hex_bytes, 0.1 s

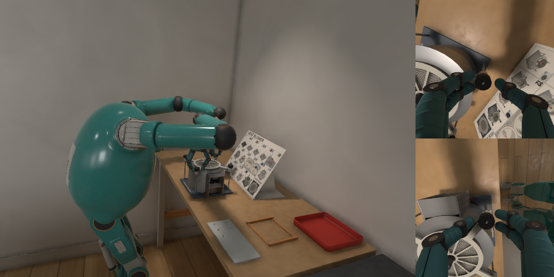R -14 457 1168, 0 100 0, -95 0 -32, 33, tips 0 -26 146, 12 24 147, -12 24 147. L 86 457 1409, 1 100 0, 70 -1 71, 32, tips 0 25 145, 12 -24 147, -12 -24 147. Base. Camera 615, 2 25 97, 100 -8 0

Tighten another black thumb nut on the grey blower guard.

7F7804803804806534BC98008008008008008008008008008128067F97ED80B52DBE2800800800800800800800800800800800800
